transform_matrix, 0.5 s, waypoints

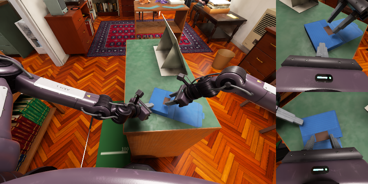R 491 -145 55, 27 49 -83, 89 -45 2, 52. L 451 -45 44, 57 -60 -56, -73 -69 1, 0. Base. Camera 130 -9 547, 63 6 -78, 9 -100 -1
right matrix: 0.362 0.893 0.266 0.491 0.745 -0.449 0.494 -0.145 0.561 0.019 -0.828 0.055; gripper: 0.052
left matrix: 0.389 -0.726 0.568 0.451 -0.403 -0.688 -0.603 -0.045 0.829 0.006 -0.560 0.044; gripper: 0.000
base: 0.000 0.000 0.000

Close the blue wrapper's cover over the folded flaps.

right matrix: 0.588 0.683 0.434 0.477 0.599 -0.728 0.334 -0.189 0.544 0.064 -0.837 0.055; gripper: 0.003
left matrix: 0.398 -0.725 0.563 0.451 -0.413 -0.689 -0.595 -0.044 0.819 0.005 -0.574 0.038; gripper: 0.001
